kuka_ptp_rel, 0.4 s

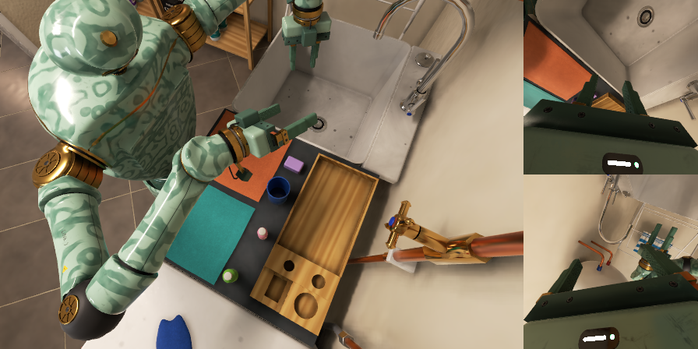R joints 119 36 -83 121 58 -36 32, 515 62 300, 48 86 -15, -74 31 -59, 110. L joints 124 67 -78 114 157 -129 43, 454 298 189, 10 -15 -98, 82 57 0, 45. Torso joints 201. Base. Camera 603 -226 745, -18 30 -94, 90 44 -3

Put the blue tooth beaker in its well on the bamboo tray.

R: PTP_REL {A1 0.76, A2 -4.00, A3 0.33, A4 -0.55, A5 21.66, A6 -27.87, A7 31.67}
L: PTP_REL {A1 -0.10, A2 0.03, A3 0.02, A4 0.03, A5 -0.09, A6 0.07, A7 -0.06}
